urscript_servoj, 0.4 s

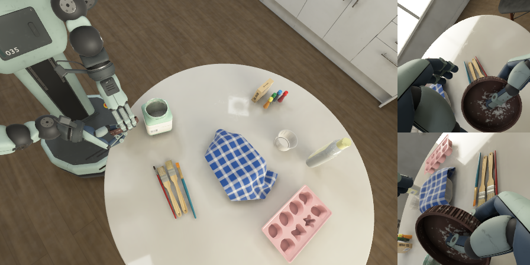R joints 93 29 59 117 -12 33 27, 479 97 174, 9 100 0, 84 -7 -54, 0, tips 13 31 105, 18 42 105, 3 42 104, -11 40 103. L joints 165 3 27 127 20 -3 10, 457 99 242, 0 1 -100, -100 8 0, 81, tips 13 23 96, 18 -101 97, 3 -102 98, -11 -102 95. Torso joints 662. Camera 816 17 833, -26 36 -90, 63 77 12
servoj([1.6247, 0.5014, 1.0260, 2.0334, -0.2178, 0.5791, 0.4696]) # right
rq_move(255) # right
set_thumb([0.013, 0.031, 0.105]) # right
set_index([0.018, 0.042, 0.105]) # right
set_middle([0.003, 0.042, 0.104]) # right
set_ring([-0.011, 0.040, 0.103]) # right
servoj([2.8785, 0.0500, 0.4626, 2.2237, 0.3485, -0.0538, 0.1675]) # left
rq_move(0) # left
set_thumb([0.013, 0.023, 0.096]) # left
set_index([0.018, -0.101, 0.097]) # left
set_middle([0.003, -0.102, 0.098]) # left
set_ring([-0.011, -0.102, 0.095]) # left
set_torso([0.662])

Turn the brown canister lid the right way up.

servoj([1.3907, 0.4152, 0.8990, 1.8914, -0.9578, 0.4903, -0.5185]) # right
set_thumb([0.014, 0.049, 0.097]) # right
set_index([0.017, 0.031, 0.101]) # right
set_middle([0.003, 0.040, 0.103]) # right
set_ring([-0.010, 0.037, 0.101]) # right
servoj([2.8819, 0.0511, 0.4627, 2.2223, 0.3486, -0.0584, 0.1663]) # left
set_thumb([0.012, 0.023, 0.096]) # left
set_ring([-0.011, -0.102, 0.094]) # left
set_torso([0.661])
